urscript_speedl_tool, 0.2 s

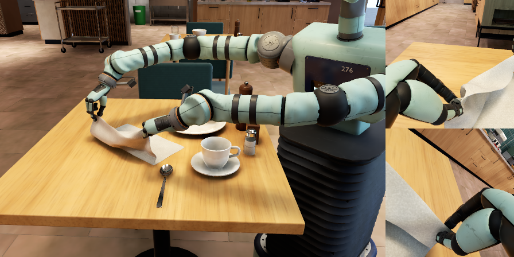R -323 415 947, -9 99 -11, -64 -14 -76, 0, tips 13 35 103, 14 44 103, 5 37 53. L -123 392 787, -32 69 65, 90 0 44, 0, tips 11 -35 104, 14 -45 106, 6 -38 54. Camera 492, 0 43 90, 100 0 0

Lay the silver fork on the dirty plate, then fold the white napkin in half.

speedl(in_tool([-0.008, -0.115, 0.015, 0.16, -0.02, -0.01]), a=5) # right
rq_move(254) # right
set_thumb([0.000, 0.000, 0.000]) # right
set_index([0.000, 0.000, 0.000]) # right
set_middle([0.000, 0.000, 0.000]) # right
speedl(in_tool([0.005, 0.133, 0.064, -0.01, -0.42, 0.05]), a=5) # left
rq_move(255) # left
set_thumb([-0.001, -0.009, -0.004]) # left
set_index([0.001, 0.008, -0.005]) # left
set_middle([0.000, 0.000, 0.000]) # left
